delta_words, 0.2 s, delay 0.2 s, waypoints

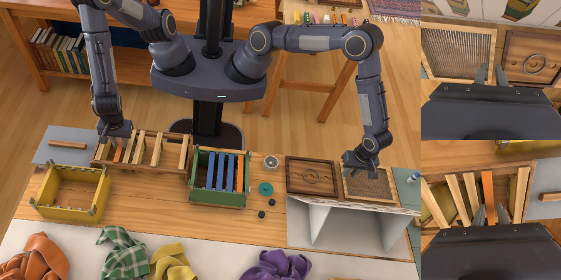R -269 1014 678, 0 100 0, -100 0 9, 26. L 583 1062 607, 0 100 0, -100 0 9, 21. Camera 1122, 5 82 57, 100 -6 0

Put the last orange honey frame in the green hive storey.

R right 0 tipaway 0 close 17 L right 0 tipaway 0 open 10
